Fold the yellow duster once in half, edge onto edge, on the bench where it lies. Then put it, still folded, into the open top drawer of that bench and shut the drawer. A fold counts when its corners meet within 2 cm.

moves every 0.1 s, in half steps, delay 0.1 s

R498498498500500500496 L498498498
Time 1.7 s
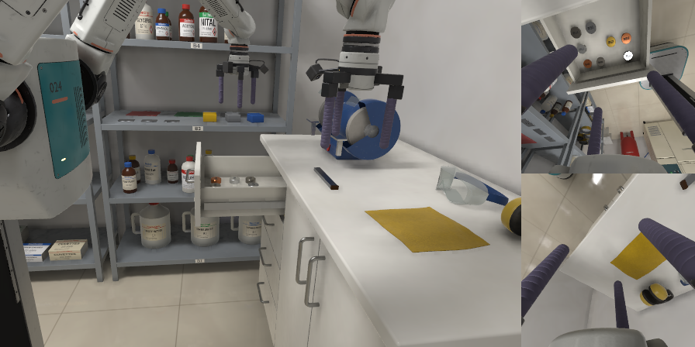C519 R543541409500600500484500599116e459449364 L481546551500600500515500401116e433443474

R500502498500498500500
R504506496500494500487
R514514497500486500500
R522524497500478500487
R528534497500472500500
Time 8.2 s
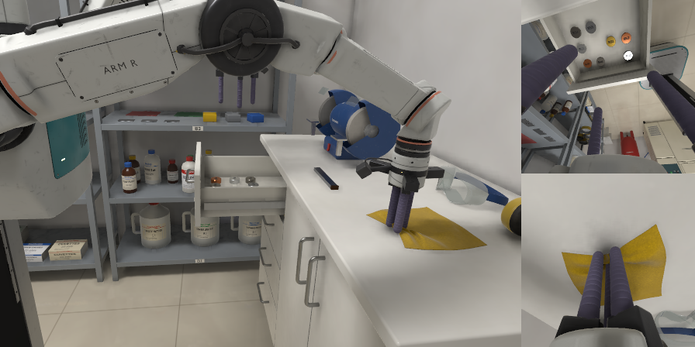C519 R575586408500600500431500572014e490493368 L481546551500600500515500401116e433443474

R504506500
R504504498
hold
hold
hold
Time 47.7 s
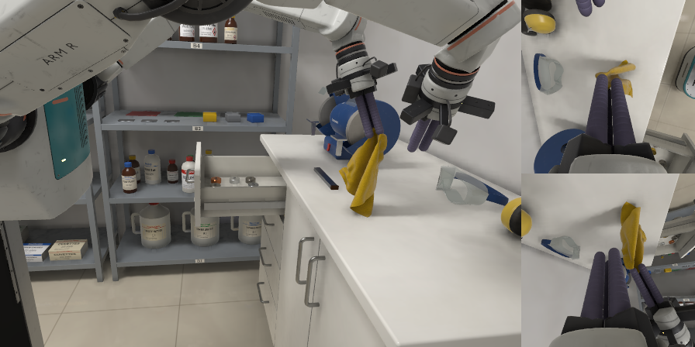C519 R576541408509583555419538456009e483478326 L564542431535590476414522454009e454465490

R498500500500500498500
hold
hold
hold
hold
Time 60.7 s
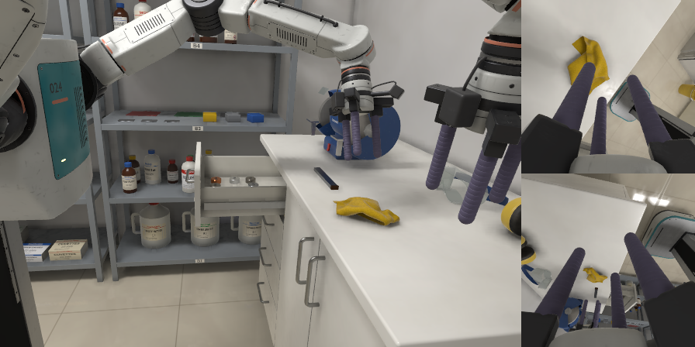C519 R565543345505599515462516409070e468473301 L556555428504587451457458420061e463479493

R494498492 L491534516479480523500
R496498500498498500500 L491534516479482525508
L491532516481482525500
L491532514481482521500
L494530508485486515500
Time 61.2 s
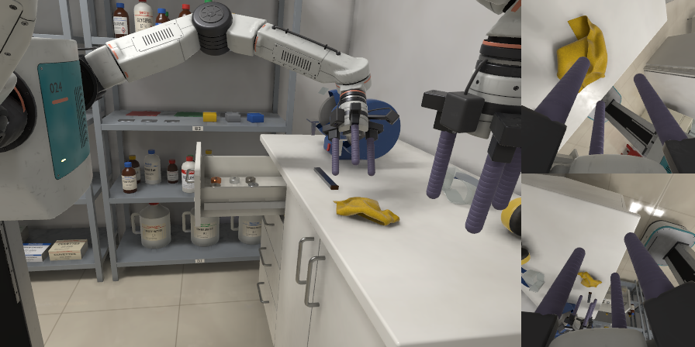C519 R565544343505599513465514407070e468473301 L555565431495576436485436425077e466490500

R496496502 L494530498491492512500
L494530490496496506500
L497528484
L497524482
L499516482
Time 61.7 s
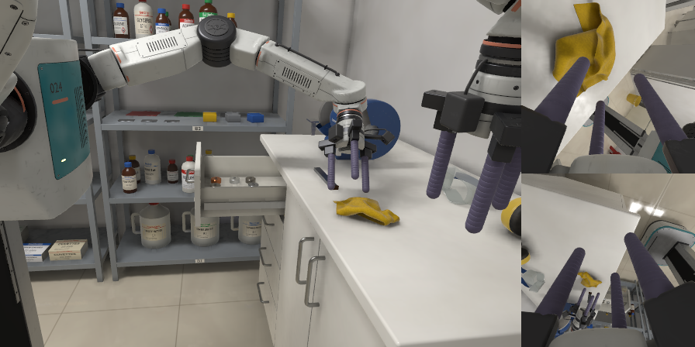C519 R564544343505599513465514407070e468473301 L554573429494572431494430428077e468496499

L499508482
L499502480
L501500480
L503498480
L503496480
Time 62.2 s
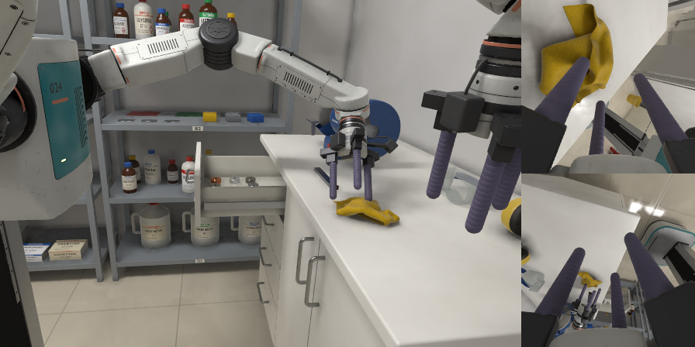C519 R564544343505599513465514407070e468473301 L555575424494572431494431428077e469497496

L503494480
L503494480
L503492480
L501488478
L497486476
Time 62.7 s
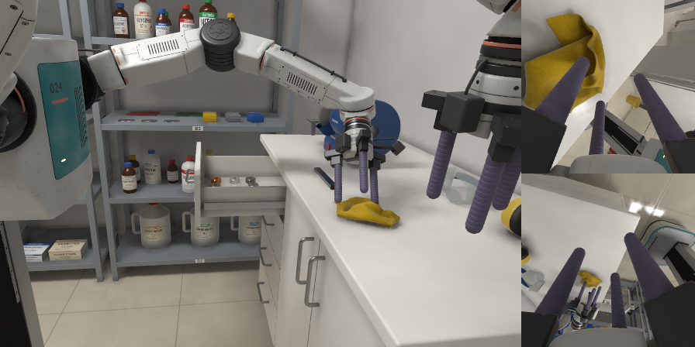C519 R564544343505599513465514407070e468473301 L557575418494572431494431428077e471497492

L495486474502504498500
L493486474506508498500
L489490471510512498500
L485492471514516497500
L483494471514518497500
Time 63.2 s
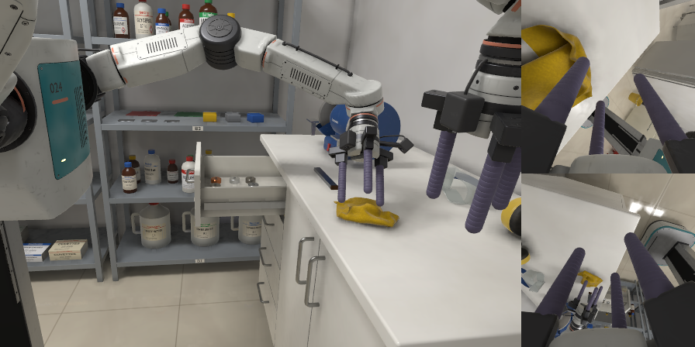C519 R564544343505599513465514407070e468473301 L556571410491575435489434426077e472495485

L483494473512516499500
L481498473506510498500
L479500473502504498500
L477500471502502500500
L477502473504502500500
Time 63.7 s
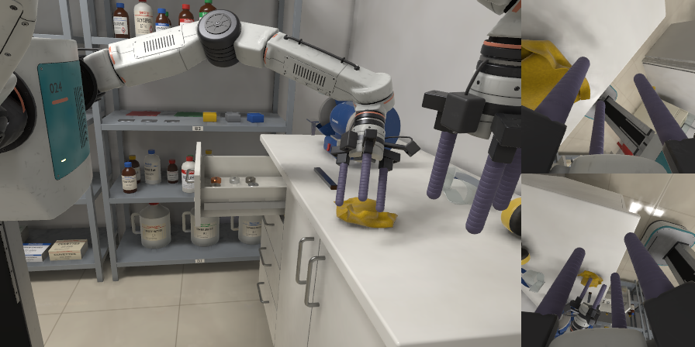C519 R565544343505599513465514407070e468473301 L552571402485581443479441422077e473493476

L479508475510506498500
L477512479514510497500
L475512479516510497500
L475512481516510499500e502504464
L475508481514508499500e503506468
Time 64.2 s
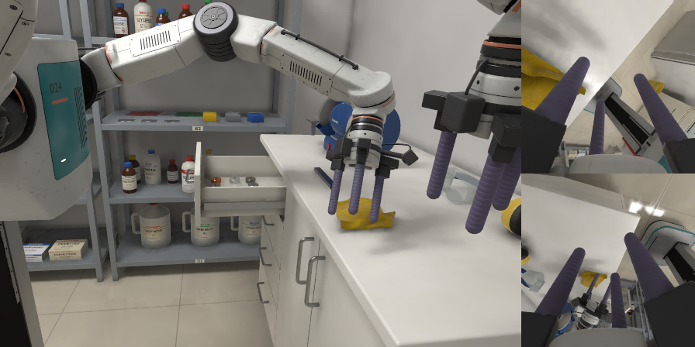C519 R564544342505599513465514407070e468473301 L546574395483586453473450418077e472490469

L475504479510506498500e497498474
L475494481
L477484483
L482464493
L488448501
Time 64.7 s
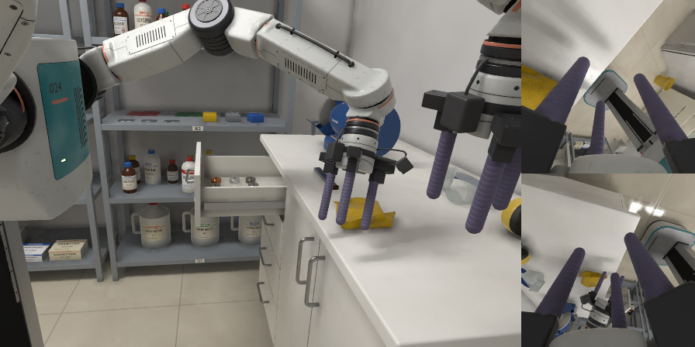C519 R564544343505599513465514407070e468473301 L540574389482590460469456416077e471486464

L494440508
L494442508
L496452506
L496468504
L496484504
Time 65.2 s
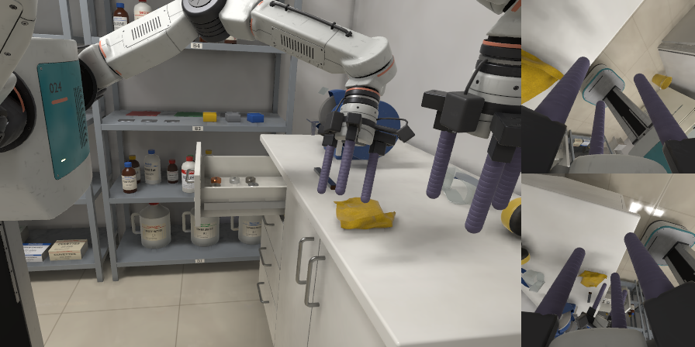C519 R564544343505599513465514407070e468473301 L538559390482590460469456416077e467479465

hold
hold
hold
R494502510498498500500 L500500510502498498500
R489510522496494500500 L503502520506494498500
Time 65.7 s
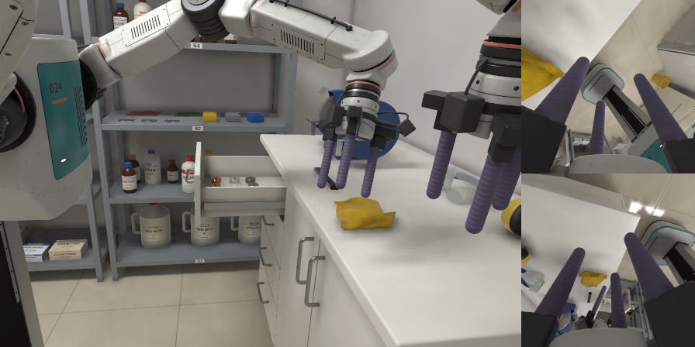C519 R564544343505599512465513407070e468473301 L539559391482590461469457415077e467478466

R482522539494488500500 L506506536512488497500
R477532555492484502500 L508512552516482497495
R473540567490480502500e527508531 L511514563518480495500
R473544573490478502497 L513516567520478495500
R473544567490480502500 L515516569524476495500
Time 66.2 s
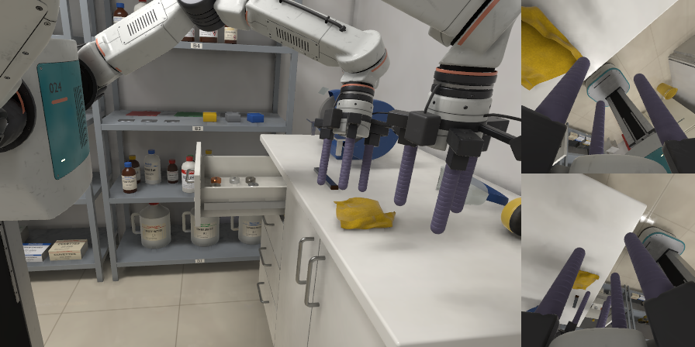C519 R559554358502600505481505402070e472473308 L542562405491596472483471406072e464472466

R475536559492482502500 L515518569524476495496
R482526543496488502500 L513516567522478493500
R489514528498494502500 L511518567522478493500
R491506514498496500500 L513518565522478495500
L513522563518482497500
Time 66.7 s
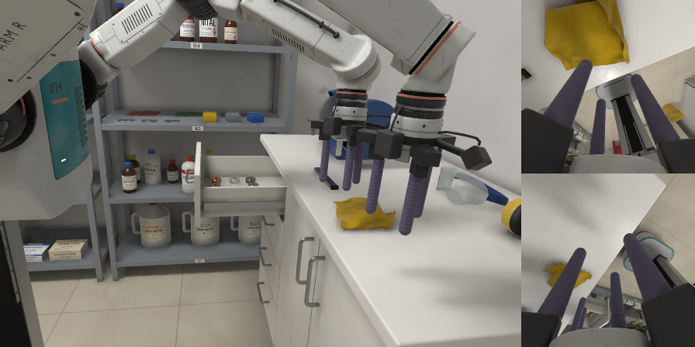C519 R555561369500600500491500400067e476473314 L547568423500600492504492400068e461468462

L511528559512488497500
L508534552508494496500
L506536546504498498500
L504532538e517526523
L503524526
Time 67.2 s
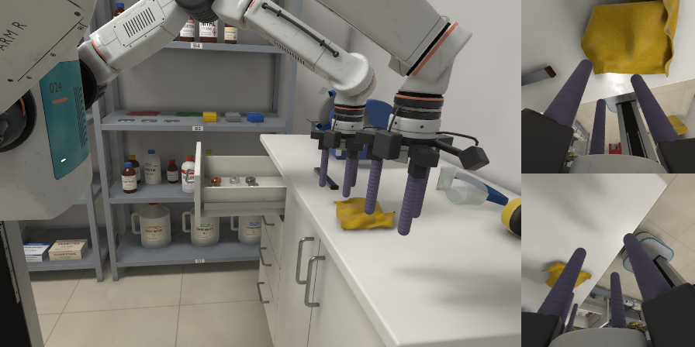C519 R555561369500600500491500400067e476473314 L550577436502600499510499400068e463471465

L501514518
hold
hold
hold
hold
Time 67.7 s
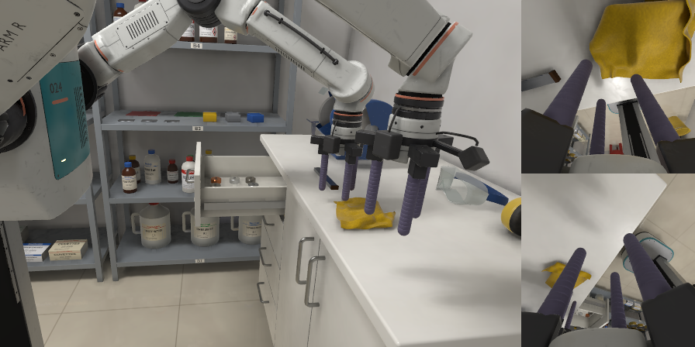C519 R555561368500600500491500400067e475473314 L550579438502600499510499400068e464473466

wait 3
L498498502
hold
hold
L498500500500498500500
L498502500500492500500
L498506498500488500500
L498506498500486500500
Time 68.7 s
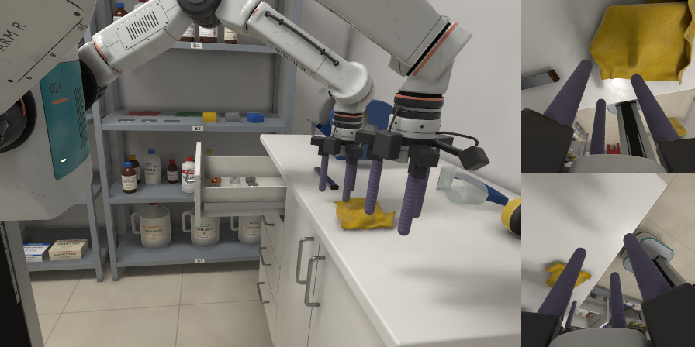C519 R555561368500600500491500400067e475473314 L551580438502600499515499401068e464473465

L498506498500484500500
L498506496500486500500
L498508496500486500500
L498508498498484500500
L498508498498486500500
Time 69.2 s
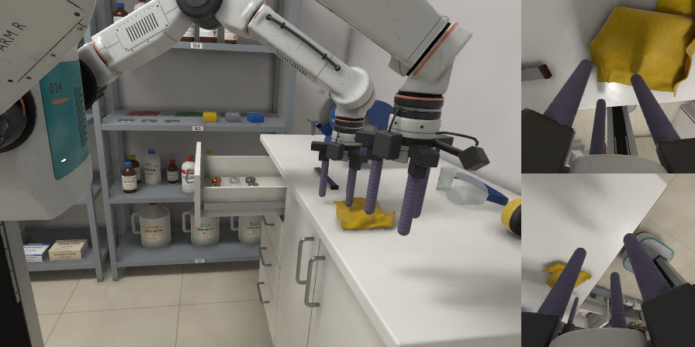C519 R555561368500600500491500400067e476473314 L551583437501600499529499404068e465474462

L498508500500492500500
L498508502
L496506502
L496506502
L498506500
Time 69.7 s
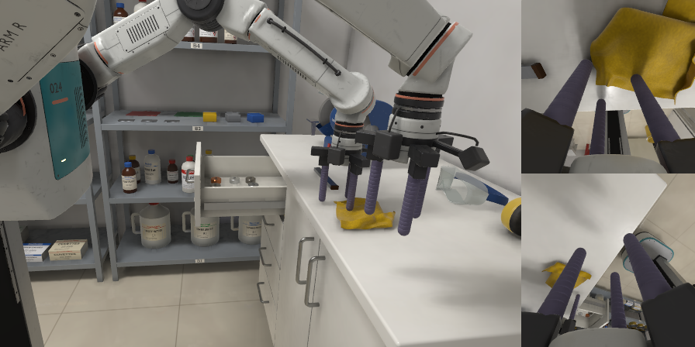C519 R555561368500600500491500400067e476473314 L551585437501600499533499406068e465475461

L498508500
L498508502
L496498502
hold
hold
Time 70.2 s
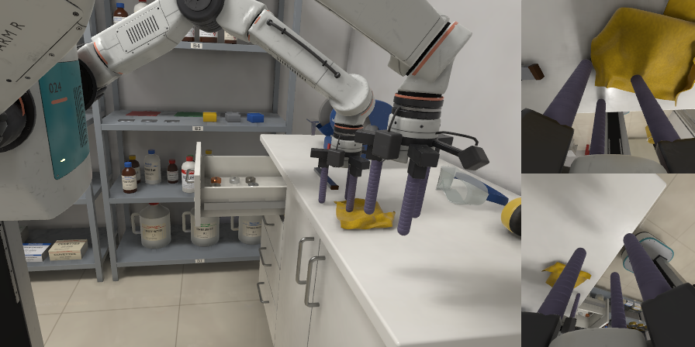C519 R555561368500600500491500400067e476473314 L551586436501600500533499405068e466476461

hold
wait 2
L498500502500500500497
L498502502
L498502502500500500491
L500502502
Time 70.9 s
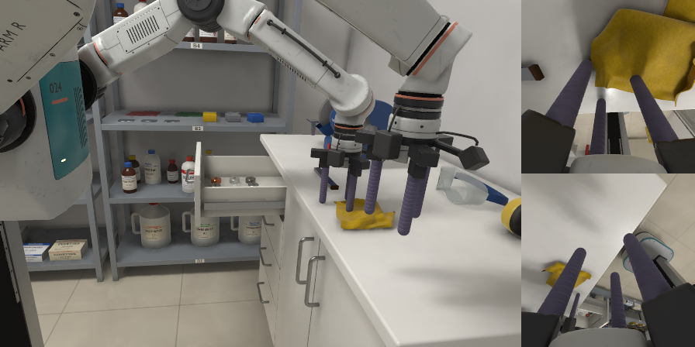C519 R555561368500600500491500400067e476473314 L551586436502600499533499406059e466476461

L502504500500500500492
L504504500
L506504500500500500492
L506504500
L506504500500500500493
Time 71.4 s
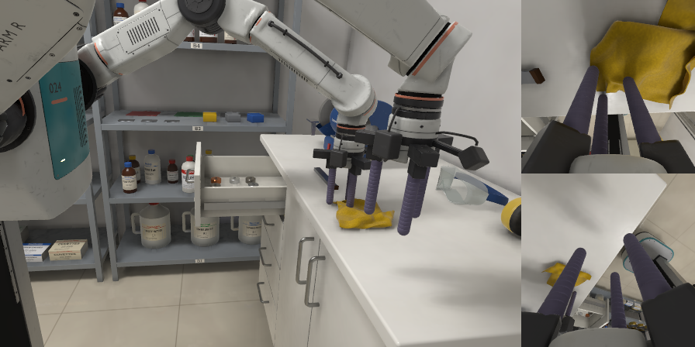C519 R555561368500600500491500400067e476473314 L553586436502600499533499406044e466477461

L506504500
L504504500500500500493
L504504500
L504504500500500500490
L504506500500500500490
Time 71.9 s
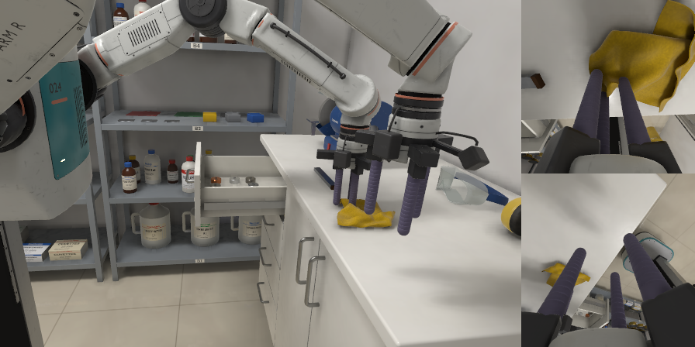C519 R555561368500600500491500400067e476473314 L555586436503600499533498406025e467479460

L504506500500500500493
L506506500
L504506500500500498493
L504506500500500498493
L502506502500500498495
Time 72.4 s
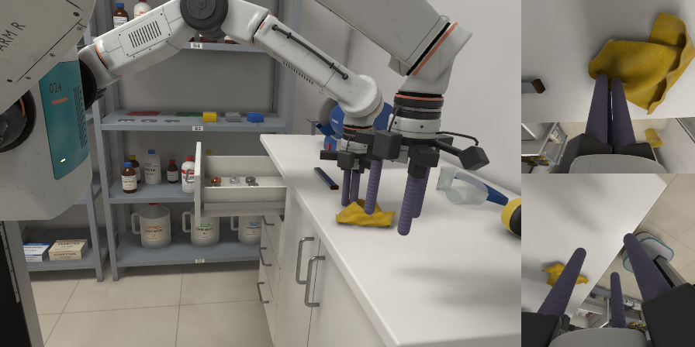C519 R555561368500600500491500400067e476473314 L557586435505600499533498406009e468480459

L502506502500500500495
L500506502500500500495
hold
hold
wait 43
R505500516498498498500 L498504502
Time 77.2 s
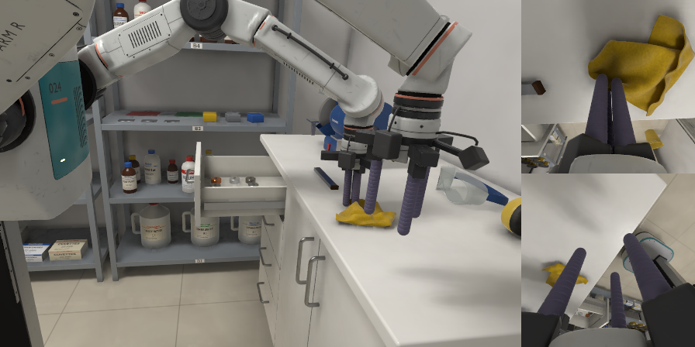C519 R555561368500600500491500400067e476473314 L558586435506600499533498406009e468480459

R515504531498494494497 L498500502496500500500
R522506547496492492500 L498496502488500497500
R529506559494490490500 L498494502480500495500
R531508566495490488500 L496492504474502493500
R531508564495490488496 L496492504468502491500
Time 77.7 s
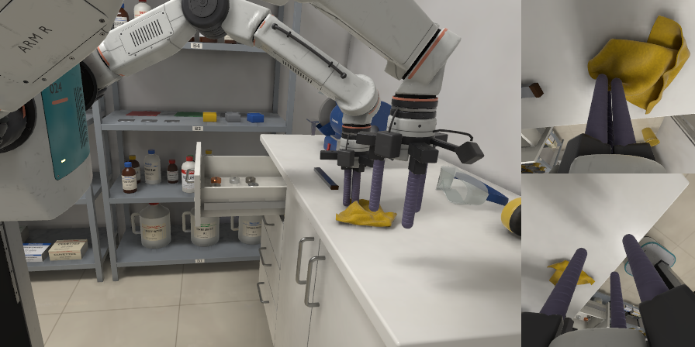C519 R561563380506600497498497400064e481474326 L558586435508599489532487406009e467478468

R529508561495488488500 L498494500466500490500
R531508564495488486500 L498494500466500490500
R531508564497490486500 L496494500466502490500
R531508562497490488495 L496496502468502491500
R533508562495488488500 L498496502476500493500
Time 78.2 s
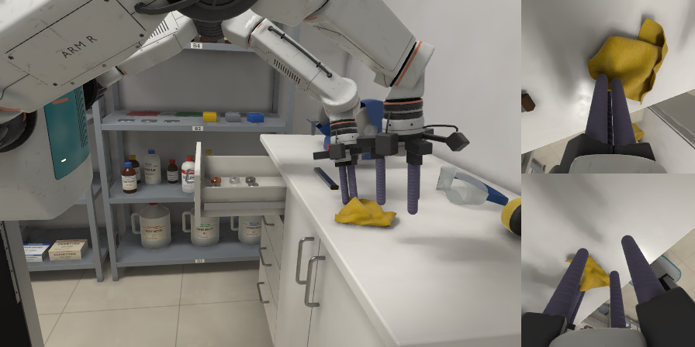C519 R570566395517598493506492401060e485477339 L558584435515591462529459413009e465479486

R533508562495488488500 L498496500484500495500
R531510562495490488500 L498498498492500498500
R531510560497490488496e515542559
R531508560497488488500e513546559
R530510551497488488500
